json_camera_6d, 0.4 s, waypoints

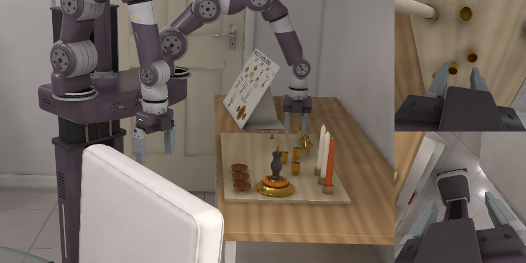R -114 61 1560, -2 95 32, -70 22 -68, 94. L 335 0 1976, -2 95 31, -99 -6 13, 44. Base. Camera 751, 2 -95 -32
{"right": {"position": [-0.114, 0.061, 1.560], "rotation": [0.714, 0.235, -0.659, -0.699, 0.215, -0.681], "gripper": 0.094}, "left": {"position": [0.335, 0.000, 1.976], "rotation": [-0.141, 0.303, -0.942, -0.990, -0.063, 0.128], "gripper": 0.044}, "base": [0.000, 0.000, 0.000]}

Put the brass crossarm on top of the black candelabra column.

{"right": {"position": [-0.114, 0.061, 1.560], "rotation": [0.714, 0.235, -0.659, -0.699, 0.215, -0.682], "gripper": 0.094}, "left": {"position": [0.394, -0.024, 2.123], "rotation": [-0.028, 0.320, -0.947, -0.999, -0.026, 0.021], "gripper": 0.044}, "base": [0.000, 0.000, 0.000]}
